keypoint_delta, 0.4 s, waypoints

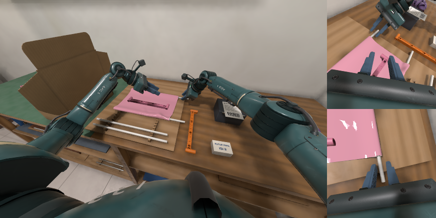R 126 400 562, -37 81 45, 25 -38 89, 23. L -35 316 497, 80 58 14, 17 0 -99, 34. Base. Head 15 42. Camera 431, 0 67 74, 100 0 0

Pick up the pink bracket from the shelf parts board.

R517445464477493489505499507 L471492527451546469473542471 E500500
